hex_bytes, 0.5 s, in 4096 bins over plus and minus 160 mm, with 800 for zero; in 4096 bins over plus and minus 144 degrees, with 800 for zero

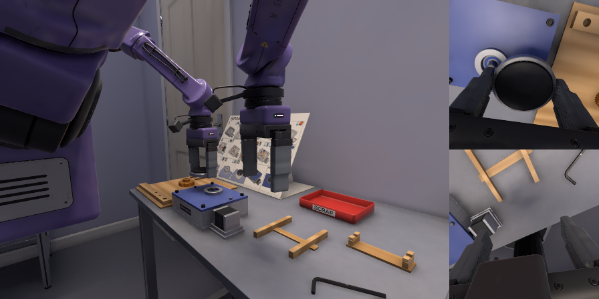R 67 105 392, 0 100 0, 34 0 -94, 94. L -66 147 625, 0 100 0, -62 0 79, 77. Base. Camera 253, 0 14 99, 100 2 0

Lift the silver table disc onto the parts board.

8008008008008008000007F6C45A658008008004AB800800800
